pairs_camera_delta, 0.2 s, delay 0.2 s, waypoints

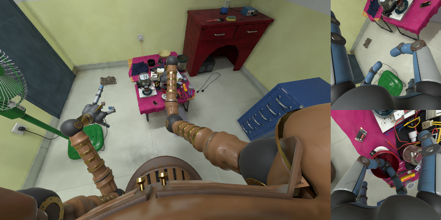R 11 -213 1000, -12 39 92, 85 -43 29, 17, tips 0 -19 178, 115 0 177, 0 17 177, -115 0 177. L -412 -19 769, 5 -36 93, 100 6 -4, 40, tips 0 30 163, 144 0 160, 0 -30 163, -144 0 159. Camera 872, 0 -56 -83

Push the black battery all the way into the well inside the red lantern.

R: position x=+0 y=-3 z=-4 grip=+2 thumb thumb_x=+0 thumb_y=-1 thumb_z=+0 index index_x=+1 index_y=+0 index_z=+0 middle middle_x=+0 middle_y=+1 middle_z=+0 ring ring_x=-1 ring_y=+0 ring_z=+0 | L: position x=+0 y=+0 z=+0 grip=+1 thumb thumb_x=+0 thumb_y=+1 thumb_z=+0 index index_x=+3 index_y=+0 index_z=-3 middle middle_x=+0 middle_y=+0 middle_z=+0 ring ring_x=-2 ring_y=+0 ring_z=-2
